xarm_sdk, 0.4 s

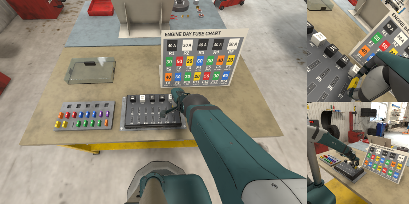R 48 492 103, 0 0 -100, 1 100 0, 13, tips 15 27 124, 15 66 125, 6 45 63. Base. Head 88 62. Camera -58 237 613, 2 47 -88, 100 -4 0
arm.set_servo_cartesian([47.7, 491.5, 103.1, 179.9, 0.0, 179.6])
arm.set_gripper_position(115)
arm.move_thumb(14.9, 27.2, 124.2)
arm.move_index(15.2, 65.8, 125.2)
arm.move_middle(6.3, 44.8, 63.0)
base.move(0.0, 0.0, 0.0)
head.move(88.0, 62.0)

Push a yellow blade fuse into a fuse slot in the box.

arm.set_servo_cartesian([49.7, 492.0, 85.3, 179.9, 0.0, 179.6])
arm.set_gripper_position(0)
arm.move_thumb(16.8, 44.3, 119.4)
arm.move_index(17.4, 49.3, 120.3)
arm.move_middle(6.3, 44.8, 63.1)
base.move(-0.2, 0.0, 0.0)
